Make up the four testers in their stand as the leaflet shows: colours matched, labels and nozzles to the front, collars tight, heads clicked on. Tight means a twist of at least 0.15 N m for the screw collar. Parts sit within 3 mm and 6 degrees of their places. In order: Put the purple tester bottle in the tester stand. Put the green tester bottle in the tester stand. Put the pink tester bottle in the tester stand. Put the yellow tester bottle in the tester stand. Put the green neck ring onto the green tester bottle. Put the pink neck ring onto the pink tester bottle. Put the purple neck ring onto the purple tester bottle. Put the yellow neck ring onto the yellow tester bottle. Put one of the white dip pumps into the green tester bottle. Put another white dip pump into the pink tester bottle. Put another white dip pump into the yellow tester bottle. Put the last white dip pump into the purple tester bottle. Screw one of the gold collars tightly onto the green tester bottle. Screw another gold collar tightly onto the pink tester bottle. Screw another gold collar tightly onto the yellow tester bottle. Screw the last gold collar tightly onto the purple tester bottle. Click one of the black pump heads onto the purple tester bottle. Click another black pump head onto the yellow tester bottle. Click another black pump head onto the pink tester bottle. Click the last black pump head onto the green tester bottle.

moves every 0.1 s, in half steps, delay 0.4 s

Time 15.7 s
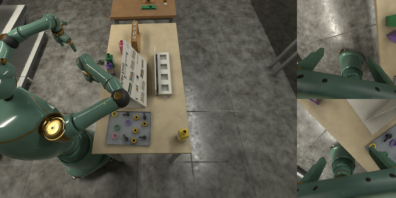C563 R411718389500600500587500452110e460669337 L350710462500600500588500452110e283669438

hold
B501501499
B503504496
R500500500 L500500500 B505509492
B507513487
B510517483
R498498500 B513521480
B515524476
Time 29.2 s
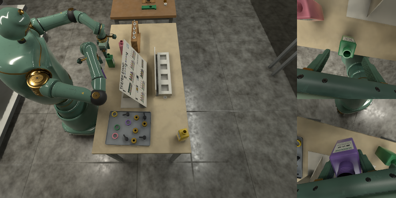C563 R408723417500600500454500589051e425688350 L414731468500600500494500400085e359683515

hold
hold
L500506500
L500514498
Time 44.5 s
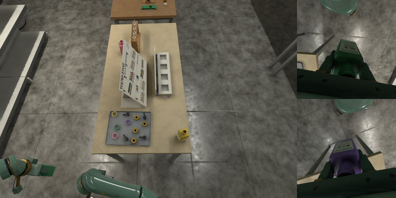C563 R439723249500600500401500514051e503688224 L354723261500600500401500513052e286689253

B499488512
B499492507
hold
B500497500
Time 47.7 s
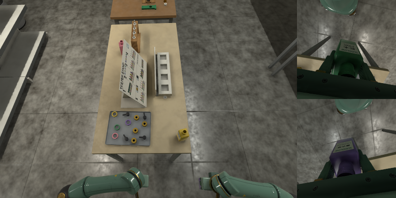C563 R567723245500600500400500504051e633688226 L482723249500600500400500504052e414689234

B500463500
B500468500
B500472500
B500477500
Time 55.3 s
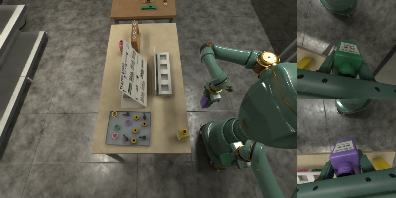C563 R582723361500600500519500402051e584688430 L598723277500600500520500402052e628689215

B501436526
B501436526
B501436525
B502436525
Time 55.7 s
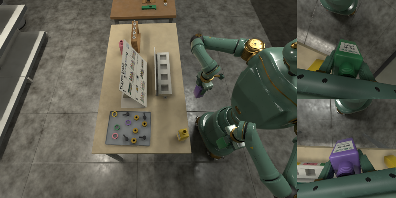C563 R574723380500600500527500404051e571688449 L597723298500600500528500404052e632689238

B502438525
B501439525
B501439525
B501442524
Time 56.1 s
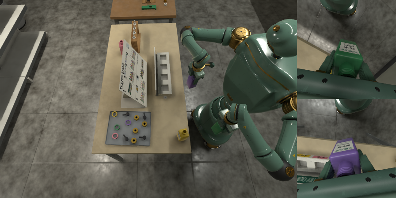C563 R564723399500600500535500406051e556688468 L594723319500600500535500406052e633689262

B501443523
B501445522
B501448521
B501450520
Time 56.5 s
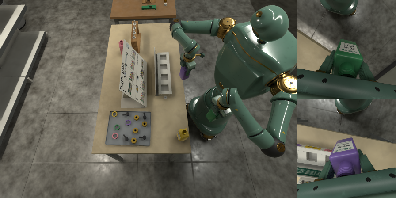C563 R554723416500600500542500409051e540688484 L589723339500600500542500409052e633689285

B500453519
B500456518
B501459516
B501463515
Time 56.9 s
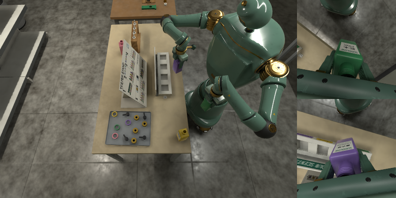C563 R543723431500600500548500412051e525688498 L584723356500600500549500413052e631689306

B500466514
B500470512
B500473511
B500477509
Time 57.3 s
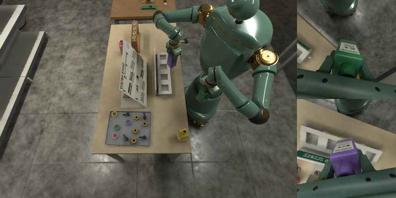C563 R534723442500600500553500415051e512688508 L579723370500600500553500415052e629689322

B500481507
B500485506
B500488505
B500493503
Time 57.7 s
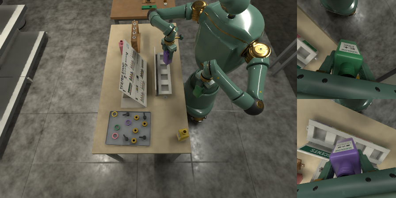C563 R527723450500600500556500417051e502688515 L575723379500600500557500418052e627689334

hold
hold
hold
hold
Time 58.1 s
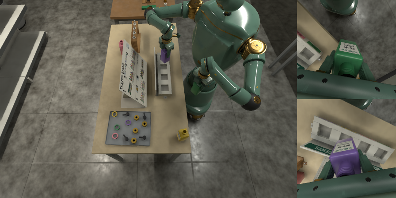C563 R523723454500600500558500418051e497688518 L572723384500600500558500419052e625689340

hold
hold
R500502508500504500500 L488502506500504500500
R500504516500510500500 L470508515500510500500e468502509
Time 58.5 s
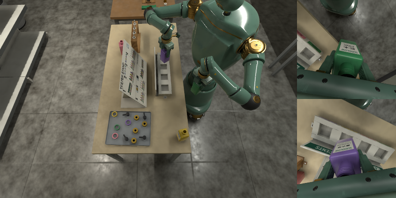C563 R523723454500600500558500418051e497688518 L572723384500600500558500419052e625689340

R499510530500518500500 L447512527500520500500
R499516542500526500500 L431512535500528502500
R499520548500532500500 L417516536500530502500
R501520550500534500500 L411520536500532502500
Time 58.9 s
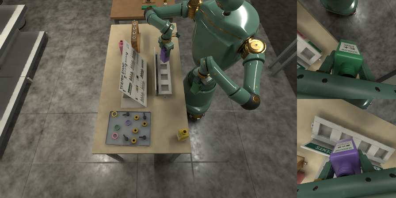C563 R523723454500600500557500418051e497688519 L571723385500600500557500418052e624690340

R503520550502532500500 L409520538500534502500e423520552
R503522550502532500500 L407518540500534502500
R503524550500534500500 L405518536500534502500
R501526550500532500500 L409522532500532504500
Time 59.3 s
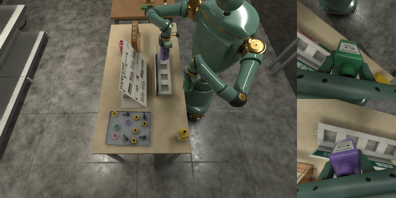C563 R523726462500600500540500408051e499691528 L557727391501600501541500409052e609693347

R499530542500526500500 L423528528500528504500e453526563
R499532532500520500500 L444536523498522504500e467518549
R500534518500512500500 L468538515498512502500
R500534508 L490536506500504502500
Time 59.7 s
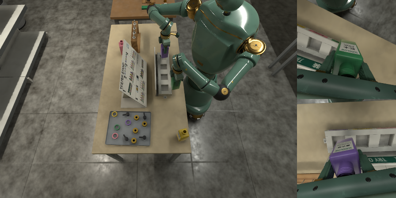C563 R523732473500600500516500401051e503695541 L536731399502600501516500401052e592697360

R500526502 L500528502
R502514500500500500500 L500518500
R504506502 L500508502
hold
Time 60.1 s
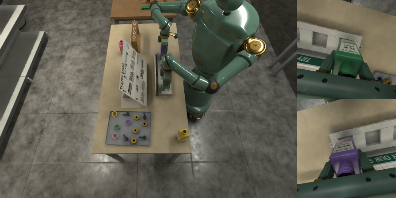C563 R523739481500600500500500400051e508697550 L523739405501600500500500400052e584702371

hold
hold
hold
R500500498 L502500500
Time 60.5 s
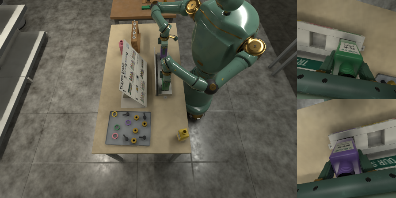C563 R523743481500600500500500400051e509698551 L523743405500600500500500400052e585706373

R502502496 L500502502
R502506496 L500506502
R500510496 L502510502
R498514498 L502514502
R500518500 L500516500
R504522500 L502520500
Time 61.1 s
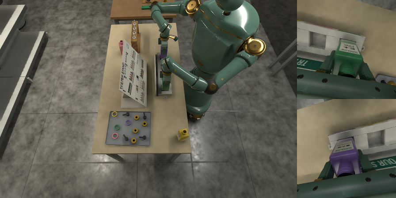C563 R523744481500600500500500400051e509698551 L523744405500600500500500400052e585706373

R504520500 L504520502
R504518500 L504518502
R504516500 L504516500
R504514500 L502510500
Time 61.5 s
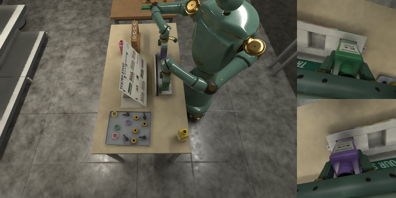C563 R522747480500600500500500400051e510700551 L523747405500600500500500400052e586708374

R504516498 L502512500
hold
hold
R502510498 L502508500
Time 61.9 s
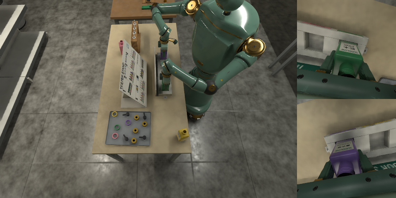C563 R522750480499600500500500400051e510701551 L523750405499600500500500400052e586711375

R502506498500500498521 L502504500500500498521
hold
L502502500
hold
R500496502
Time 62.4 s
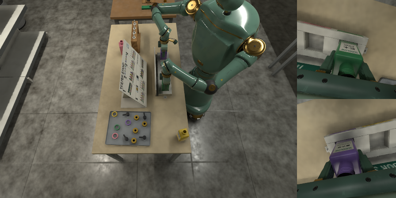C563 R522750480499600500500500400051e510701551 L523750405500600500500500400052e586711375

hold
hold
hold
R502486500 L500486500
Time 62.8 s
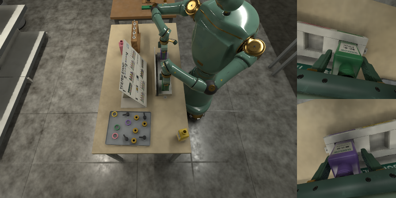C563 R523751480500600500500500400072e510702551 L523750405500600500500500400073e586711375

R502470500 L498466498
R502448500 L498440498
R502428502 L500420498
R496414506 L504412484500498500500
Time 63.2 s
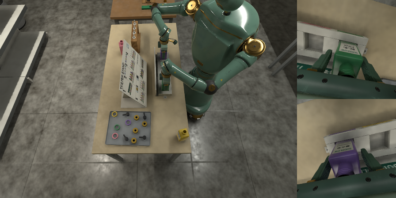C563 R522751480500600500500500400072e510701551 L523750405500600500500500400073e586711375

R484412512500498500505 L509420464502496500504
R460428523502494500500 L517450438502496500500
R433450537502492500500 L524478416500494500500e537492455
R419468546500490500500 L530496407500492498500
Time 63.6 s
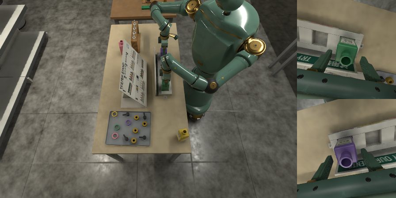C563 R522737480500600500500500400072e508697550 L522736404500600500500500400073e584702372

R415480552500490500500 L532502403500492498500
R417482552500490500500 L530502405500492500500
R419480550500490500505 L526502404500492500500
R419482544500490502500 L522502402498492500500
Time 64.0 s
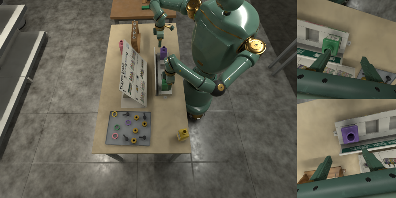C563 R511723486500600500505500400077e509687555 L526727389500600500504500400077e588693363

R417488538502490502500 L522500400498492500504
R413492526502492502500 L522498406500492500500
R410496516502494502500 L522496408500492500500
R406498508500494502500 L524496406498492500500
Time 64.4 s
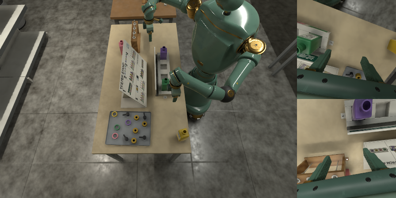C563 R493719497501600499513499401082e515681564 L532727368500600501510501401077e599694354

R402500502500494502503 L526498402498492500500
R400498500502496502500 L526500402500492500500
R400498498502496502496 L528504403500492500500
R402506500 L524512408498492500500
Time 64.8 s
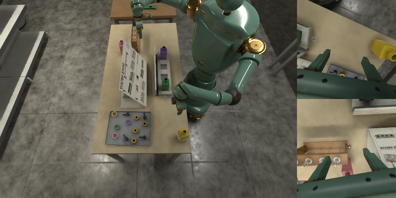C563 R474718503501600500519500402082e513681562 L537727347500600501516501401081e605694349

R408518504500496504500 L520518418498492500500
R430542503 L513516438
R456564499 L509512460498498500500
R474558499502500502500 L504506480
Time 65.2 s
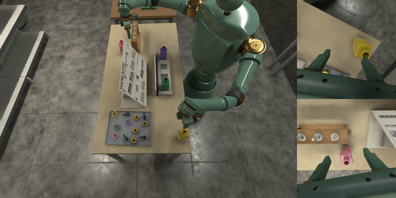C563 R452717503501600500522499402080e506681550 L543727325500600501522501403081e609693347

R486538500
R494518500
hold
hold
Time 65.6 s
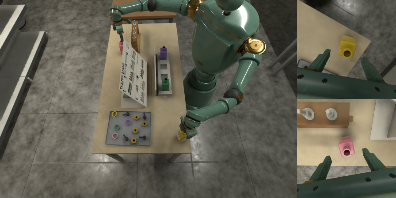C563 R439728503501600500524499403080e501683540 L546731313500600501525501403081e607692348

hold
R500506500 L502506500
R500516500 L502516500
R498530500 L502530502
R498542500500502500500 L502542504
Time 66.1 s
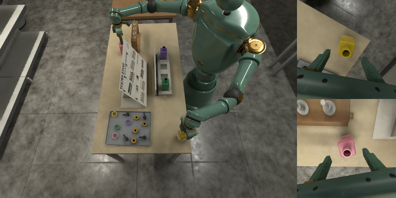C563 R437731503500600500524500403080e500685538 L546731313500600500525500403081e607692348

R500552500 L502552502
R502556500500502502500 L502556502
R502554500 L502556502
R500548502500502500500 L502550502
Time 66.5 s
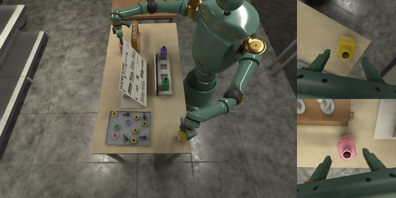C563 R437735503500600500524500403080e501687537 L546735313500600500525500403081e607694348

R500534502 L502536500498502500500
R502520500 L502520500
R502508500 L502508500
R502502500
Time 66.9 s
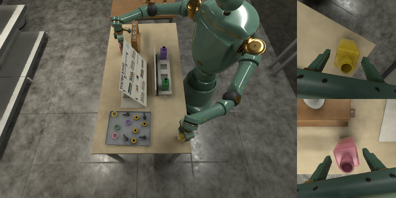C563 R437747503500600500522500403080e501693537 L546747313500600501525501403081e608700350

hold
R500498500500500500493 L500498502500500500493
hold
R502498500500500500493
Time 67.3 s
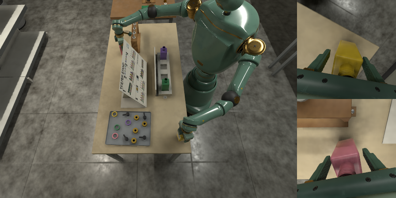C563 R437753503500600500522500402080e502695536 L546753313500600500524500403081e608703350

L502500500500500502493
R502500502500500500493
L502498500500500500493
R500498500500500500493
